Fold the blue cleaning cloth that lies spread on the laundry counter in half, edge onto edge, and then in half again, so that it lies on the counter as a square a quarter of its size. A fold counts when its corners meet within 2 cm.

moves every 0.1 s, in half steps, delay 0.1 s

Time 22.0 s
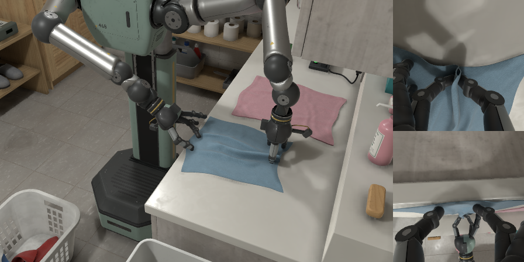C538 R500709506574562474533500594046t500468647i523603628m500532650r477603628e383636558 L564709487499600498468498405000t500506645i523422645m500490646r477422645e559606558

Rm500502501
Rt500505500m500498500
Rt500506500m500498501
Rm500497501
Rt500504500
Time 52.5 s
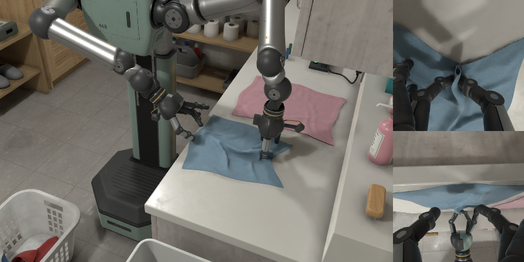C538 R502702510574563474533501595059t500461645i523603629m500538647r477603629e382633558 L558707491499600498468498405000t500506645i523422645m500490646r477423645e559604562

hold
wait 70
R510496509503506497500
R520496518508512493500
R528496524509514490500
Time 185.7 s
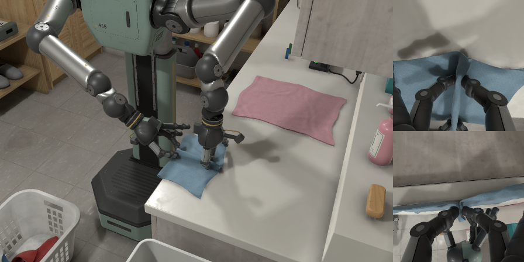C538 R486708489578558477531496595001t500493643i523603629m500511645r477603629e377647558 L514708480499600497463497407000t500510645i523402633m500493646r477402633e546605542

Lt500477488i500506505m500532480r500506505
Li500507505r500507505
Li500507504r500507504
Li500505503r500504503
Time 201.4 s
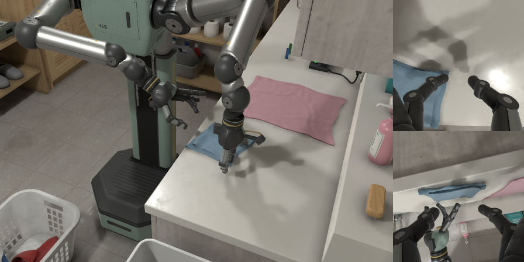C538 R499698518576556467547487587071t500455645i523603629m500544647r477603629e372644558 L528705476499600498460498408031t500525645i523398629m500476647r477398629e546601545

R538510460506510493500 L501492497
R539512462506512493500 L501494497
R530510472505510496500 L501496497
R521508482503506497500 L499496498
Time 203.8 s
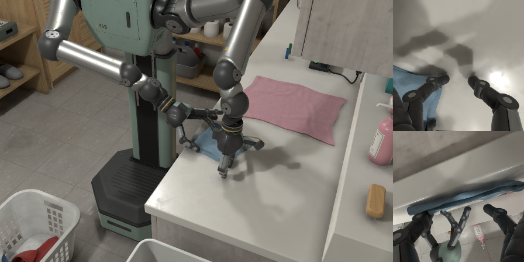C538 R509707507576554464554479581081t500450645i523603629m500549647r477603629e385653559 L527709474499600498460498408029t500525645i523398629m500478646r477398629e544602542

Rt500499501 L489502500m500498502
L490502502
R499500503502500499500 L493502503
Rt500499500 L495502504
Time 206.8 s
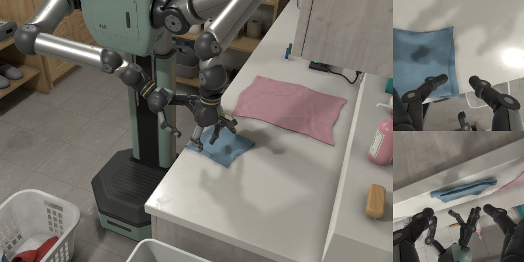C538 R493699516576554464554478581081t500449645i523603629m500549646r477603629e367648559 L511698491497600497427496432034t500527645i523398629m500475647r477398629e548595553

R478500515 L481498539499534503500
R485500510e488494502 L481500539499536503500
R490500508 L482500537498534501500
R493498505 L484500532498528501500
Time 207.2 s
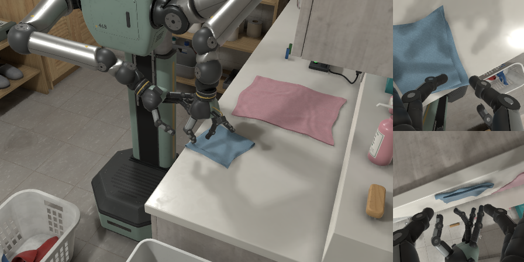C538 R489699519576554464554478581081t500449645i523603629m500549646r477603629e361648560 L507698500495600497410494456034t500527645i523398629m500475647r477398629e551593557

L488500526500522500500
L492498514500512500500
hold
L499498503
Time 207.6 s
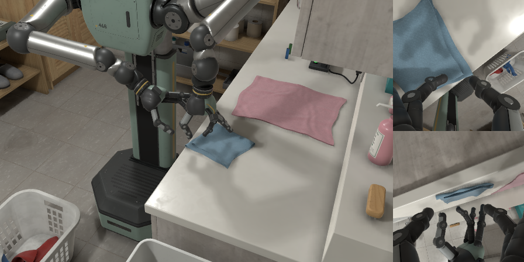C538 R489699519576554464554478581081t500449645i523603629m500549646r477603629e360648560 L505698503495600497406494465034t500527645i523398629m500475647r477398629e551593558

hold
L500500504
L498506507501496497500
L496514512503492497500
L496522512503492497500
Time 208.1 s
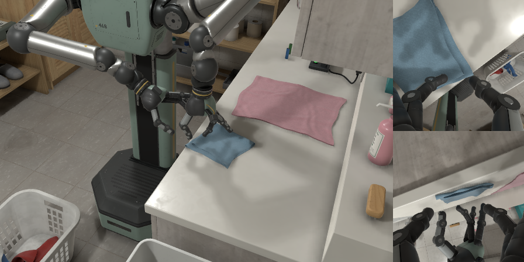C538 R489699519576554464554478581081t500449645i523603629m500549646r477603629e360648560 L505700504496600499407496463034t500527645i523398629m500475647r477398629e550593557

L495524510500494496500
L496524508501496497500
L498524505
L500518504500498500500
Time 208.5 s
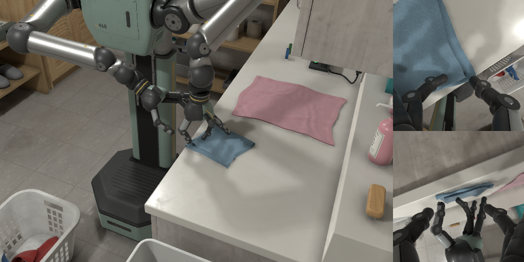C538 R489699519576554464554478581081t500449645i523603629m500549646r477603629e361648560 L504705505498600500409498460034t500527645i523398629m500475647r477398629e550595554

L500512504
L499504503
L499500503
hold
hold
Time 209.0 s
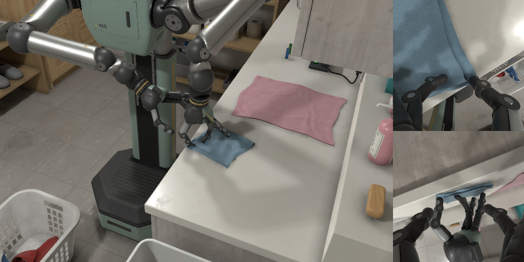C538 R489699519576554464554478581081t500449645i523603629m500549646r477603629e360648560 L504708505498600499409498459034t500527645i523398629m500475647r477398629e550596553

L501500504496500508500
L501502504492500514500
L501502504493500511500
L499502503
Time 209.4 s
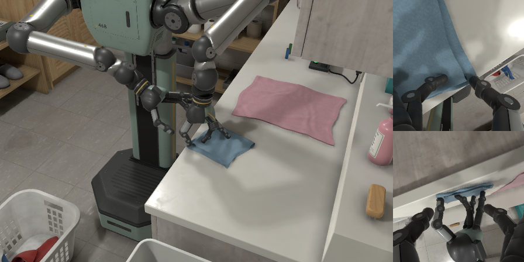C538 R489699519576554464554478581081t500449645i523603629m500549646r477603629e361648560 L505708506492600496409491459033t500527645i523398629m500475646r477398629e553599556

hold
hold
L501504502502500495500t500499500m500500501
L503504503505500490500t500495500m500504501e481498473
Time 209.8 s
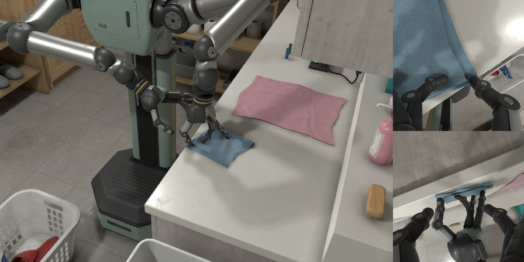C538 R489699519576554464554478581081t500449645i523603629m500549646r477603629e360648560 L505708506493600497409493459032t500526645i523398629m500477646r477398629e554599556

L503504503505500490500t500492500m500506501
L503504503t500495500m500503501
L504502505t500495500m500503501
L505502507500500500500t500495500m500503501
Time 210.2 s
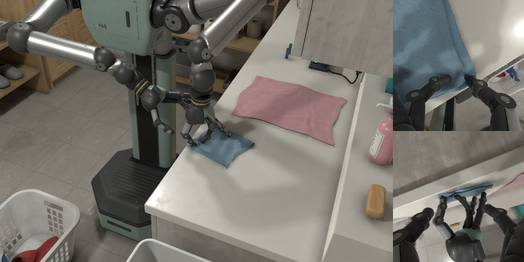C538 R489699519576554464554478581081t500449645i523603629m500549646r477603629e361648560 L506708506498600499409498459020t500521645i523398629m500482646r477398629e552598554

L505502507m500503501
L504502505t500493498i500502502m500509497r500502501
Lt500485494i500506505m500521491r500505505
Lt500483492m500524488r500506505
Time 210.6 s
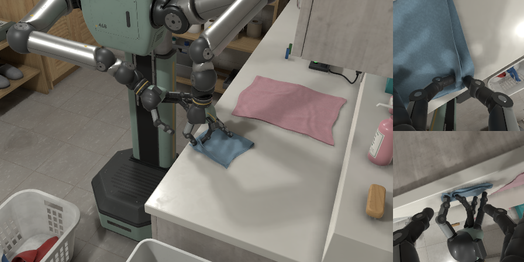C538 R489699519576554464554478581081t500449645i523603629m500549646r477603629e361648560 L507708506498600499409498459004t500513643i523399631m500492643r477400631e552598554

Lt500488495i500506505m500515493r500506505
Lt500492498i500506505m500509497r500508506
Lt500495499i500507505m500505499r500505503
Lt500496499i500507505m500503499r500502501
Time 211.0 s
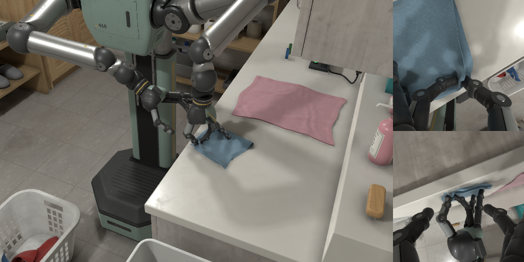C538 R489699519576554464554478581081t500449645i523603629m500549646r477603629e360648560 L507709506498600499409498459002t500512643i523407637m500493644r477411640e552598554

Lt500498499i500506504m500502500
Lt500499500i500504503m500500501r500495497
Li500501500m500499501r500492495
Lt500501501i500497497m500497502r500491493
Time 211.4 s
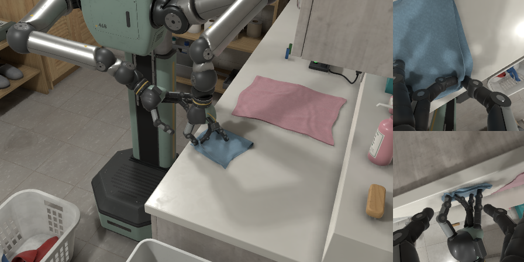C538 R489699519576554464554478581081t500449645i523603629m500549646r477603629e361648560 L507708506498600499409498459003t500513644i523412641m500492644r477411640e552598554

L501496504i500494496r500492494
L501492504i500493495r500494495
L499488503i500494496r500497498
L499484503i500496496r500498498
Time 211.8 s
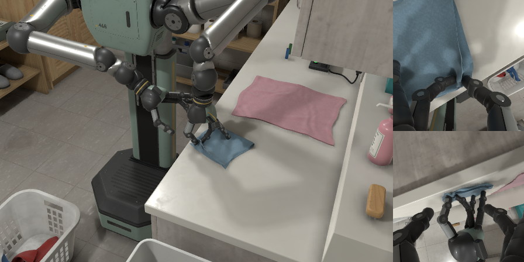C538 R489699519576554464554478581081t500449645i523603629m500549646r477603629e361648560 L507707507498600499409498459007t500514644i523406636m500489646r477404634e552598555

L499488503i500496497m500499500r500498498
Li500496497r500497498
hold
Lr500498498
Li500499499
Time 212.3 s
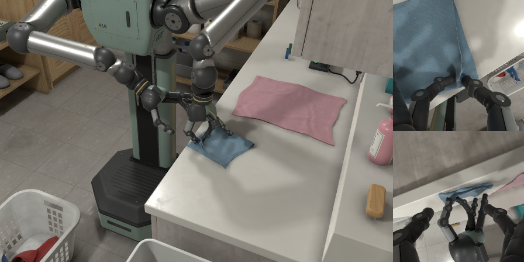C538 R489699519576554464554478581081t500449645i523603629m500549646r477603629e360648560 L507706506498600499409498459007t500514644i523400632m500488646r477401632e552597556

Lr500499499
Lt500484494i500496496m500512495r500496496
hold
Lm500512494
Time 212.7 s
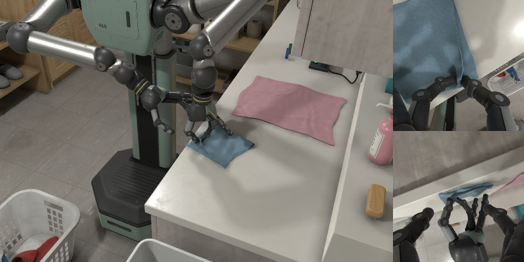C538 R489699519576554464554478581081t500449645i523603629m500549646r477603629e360648560 L507706506498600499409498459001t500509643i523398629m500490645r477398629e552597556

Lm500512495
Lm500512495
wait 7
R505502492
R514506480500498500500
R523508476
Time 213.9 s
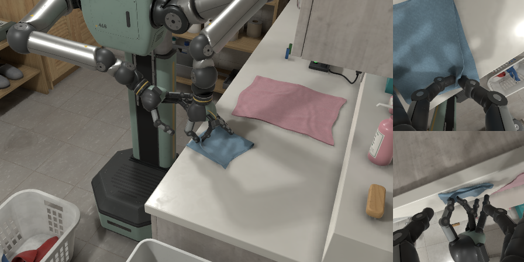C538 R490700517576554464554478581081t500449645i523603629m500549646r477603629e363648560 L507706507498600499409498459001t500508643i523397628m500489646r477397628e552597556

R528508479502496499500
R532510484503496497500
R533510492503496497500
R532514501502496499500
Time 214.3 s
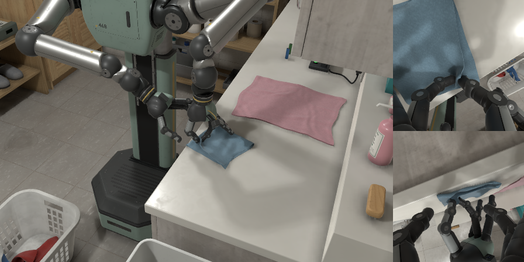C538 R496702512578554467551476582081t500449645i523603629m500549646r477603629e370651559 L507706506498600499409498459001t500508643i523397628m500489646r477397628e552597556

R531518508502494499500
R518516508502496499500
R507512506502498499500
hold
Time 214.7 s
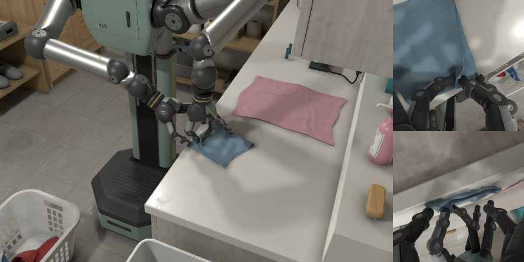C538 R502706513579554471548474584081t500449645i523603629m500549646r477603629e374653559 L507706506498600499409498459001t500508643i523397628m500489646r477397628e552597556

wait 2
R499500503
hold
R499502503 L499496503
L499494503
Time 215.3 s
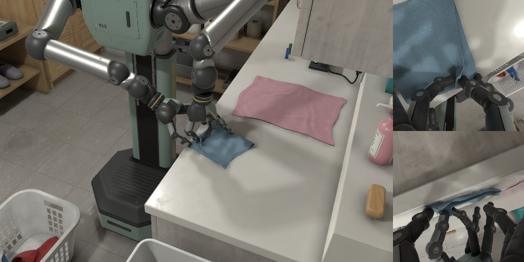C538 R502707513579554471548474584081t500450645i523603629m500549646r477603629e374653559 L507706506498600499409498459001t500508643i523397628m500489646r477397628e552597556

L498492505
L495494510
L494496513
L492496514
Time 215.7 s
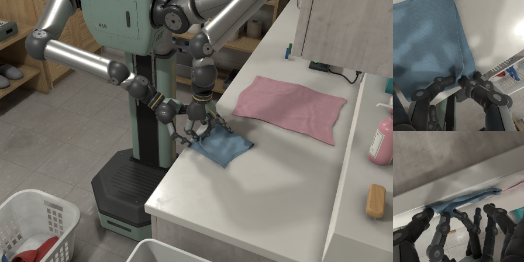C538 R502707513579554471548474584081t500450645i523603629m500549646r477603629e374653559 L506705508498600499409498459001t500508643i523397628m500489646r477397628e552596556

Rt500499500 L492498514
L495498510
L496498508
R499502503
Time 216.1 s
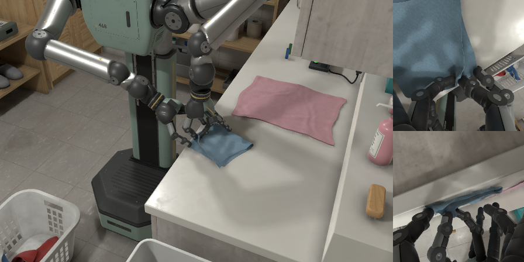C538 R502707513579554471548475584081t500450645i523603629m500549646r477603629e375653559 L505705510498600499409498459001t500508643i523397628m500489646r477397628e552596557

hold
hold
L501504502
L501508502
Rt500498500 L502508499
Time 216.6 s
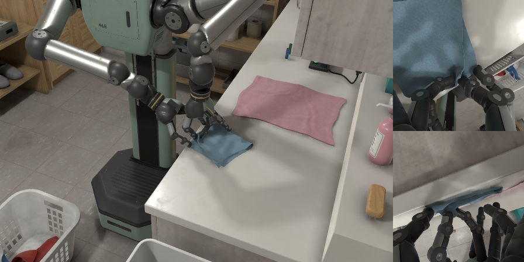C538 R502707513579554471548475584081t500450645i523603629m500549646r477603629e375653559 L505706510498600499409498459001t500508643i523397628m500489646r477397628e552597556

L503506497
Rt500498501 L502504495
L502500495
hold
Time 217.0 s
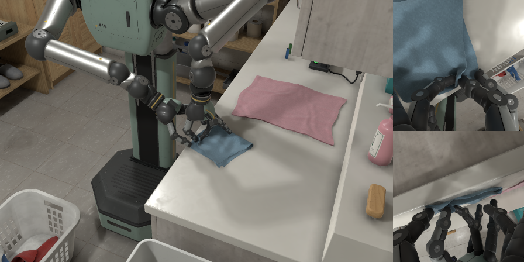C538 R502707513579554471548475584081t500450645i523603629m500549646r477603629e374653559 L506707508498600499409498459001t500508643i523397628m500489646r477397628e552598555

Rt500498500
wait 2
R496496501
R489486500
R467474502 L499496503
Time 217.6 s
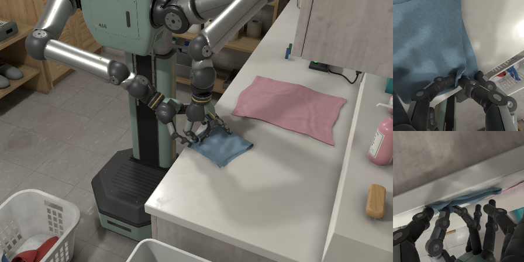C538 R501706513579554471548474584082t500449645i523603629m500549646r477603629e374652559 L506707508498600499409498459001t500508643i523397628m500489646r477397628e552598555

R443466506t500500499e448476502 L499494503
R431466515t500501500e432472506 L499492503
R430470524
R442480528t500501500
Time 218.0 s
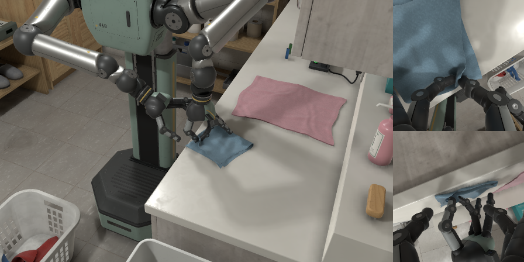C538 R489700515579554471548474583082t500449645i523603629m500549646r477603629e359648560 L506707508498600499409498459001t500508643i523397628m500489646r477397628e552598556

R454482526 L501496502
R474490516
R492496507
hold
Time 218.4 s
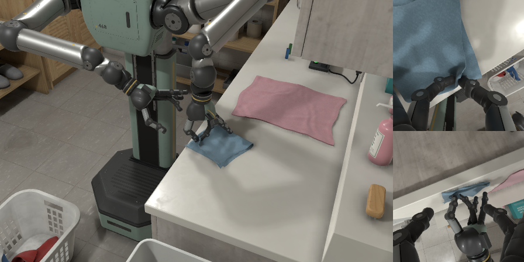C538 R481697519579554471548474583081t500449645i523603629m500549646r477603629e353647562 L506706508498600499409498459001t500508643i523397628m500489646r477397628e552597556

hold
Lt500508501
Lt500514502
Lt500514502
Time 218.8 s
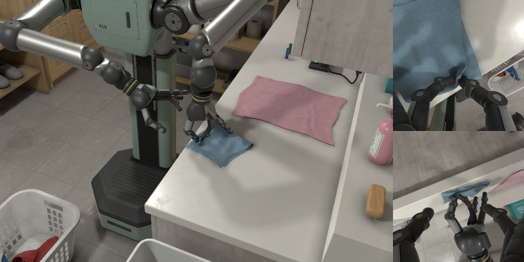C538 R481697519579554471548474584081t500449645i523603629m500549646r477603629e353647562 L506706508498600499409498459002t500511644i523397628m500492645r477397628e552597556

Lt500515501m500509495
Lt500515501m500506496
Lt500515500
Lt500515500m500502498
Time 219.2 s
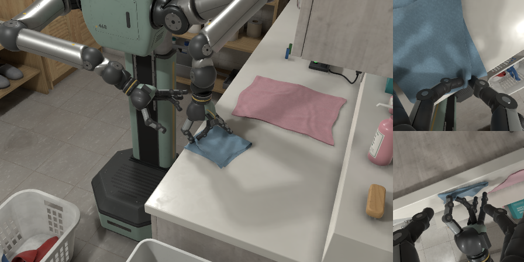C538 R481697519579554471548474584081t500449645i523603629m500549646r477603629e353647562 L506706508498600499409498459008t500528646i523397628m500503639r477397628e552597556

Lt500512499
hold
hold
hold
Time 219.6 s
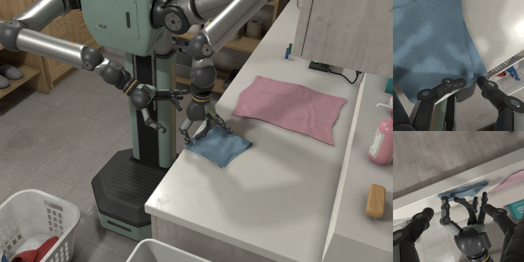C538 R481697519579554471548474584081t500449645i523603629m500549646r477603629e353647562 L506706508498600499409498459019t500540645i523397628m500504638r477397628e552597556

hold
L507498506
L512500510
L515500511
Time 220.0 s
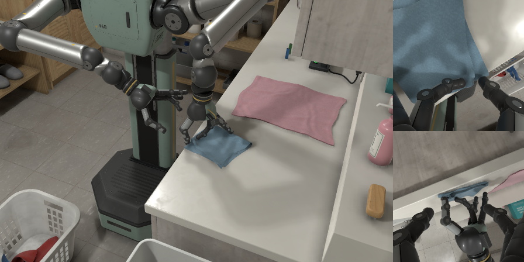C538 R481697519579554471548474584081t500449645i523603629m500549646r477603629e353647562 L508707509498600499409498459021t500542645i523397628m500504638r477397628e553598558

L514496510
L509490507
L507486506
L504484505
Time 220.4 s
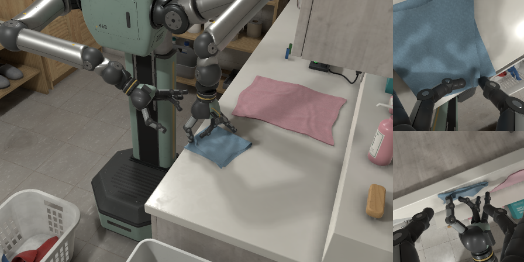C538 R481697519579554471548474584081t500449645i523603629m500549646r477603629e353647562 L510705510498600499409498459021t500542645i523397628m500504638r477397628e554597560

L501480504
L498476501
L496472501
L492470501
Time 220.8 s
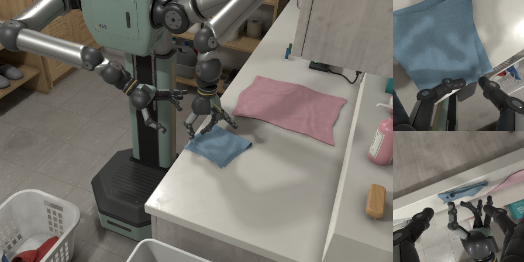C538 R481697519579554471548474584081t500449645i523603629m500549646r477603629e353647562 L510701510498600499409498459021t500542645i523397628m500504638r477397628e554595562

L491470499
L494482500
hold
hold
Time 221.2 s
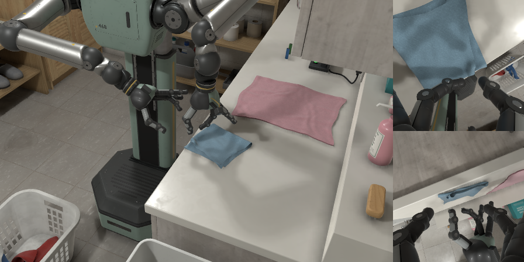C538 R481697519579554471548474584081t500449645i523603629m500549646r477603629e353647562 L509697509498600499409498459021t500542645i523397628m500504638r477397628e553593563

L489500498501496497500t500498500i500501501m500477509r500501501
L479504495502492495500t500495500
L474510495502490495500t500491500
L474514495502490495500t500489500
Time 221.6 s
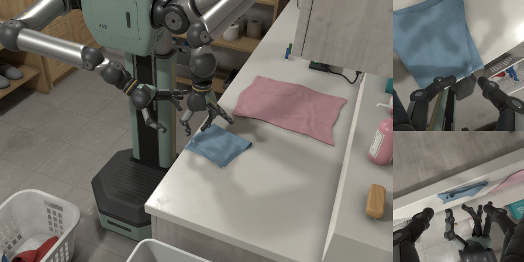C538 R481697519579554471548474584081t500449645i523603629m500549646r477603629e353647562 L505698508501600501411501455037t500539645i523397629m500484646r477398629e549592558

L482518496500492496500t500488500
L486522497501494497500t500488500
L491526499500496500500t500494500
L494526500500498500500t500495498i500502502m500508497r500500501
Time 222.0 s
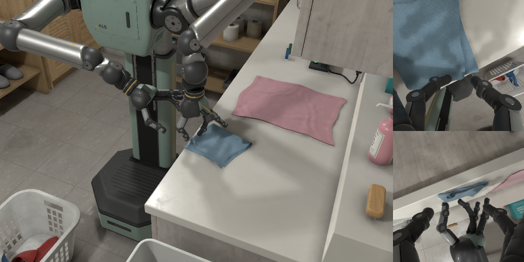C538 R481697519579554471548474584081t500449645i523603629m500549646r477603629e353647562 L502704507503600502413504450027t500527645i523397629m500481647r477398629e546593551

L496520501t500499500i500500501m500499500
L499514503t500496500
hold
Lt500499500m500502500
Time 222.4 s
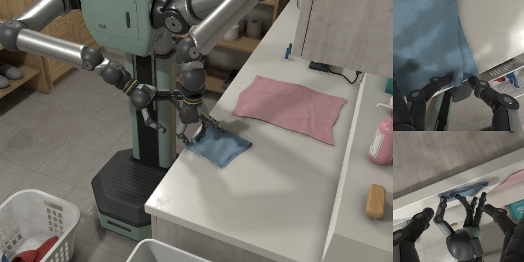C538 R481697519579554471548474584081t500449645i523603629m500549646r477603629e353647562 L502707507503600502413504450024t500523645i523399630m500481646r477398629e545595549

L499498503t500495499i500501501m500511497r500502502
Lt500491497i500504503m500517494r500505505
Lt500492498i500507506m500513496r500508506
Lt500496499i500507505m500504499r500507506
